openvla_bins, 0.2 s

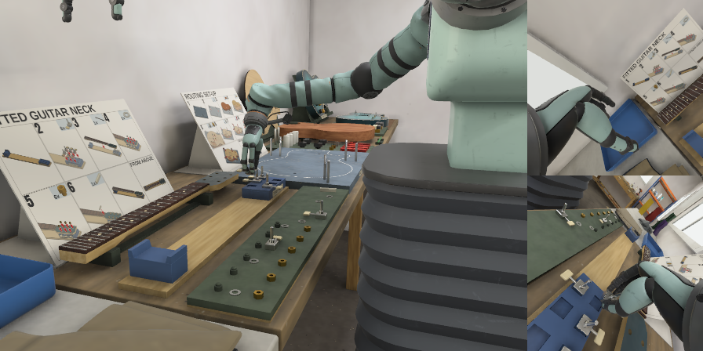R -29 -18 1161, -1 97 22, -34 21 -92, 15, tips 12 24 104, 17 51 106, 3 52 105. L -233 -220 599, 0 97 24, 94 8 -33, 47, tips 13 2 104, 12 -80 105, 5 -36 62. Base. Camera 329, 0 -97 -24

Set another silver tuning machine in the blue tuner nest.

128 140 132 128 128 128 2 128 128 128 128 128 128 128 128 128 128 128 128 128 128 128 150 128 128 128 128 128 128 128 128 128 128 128 128
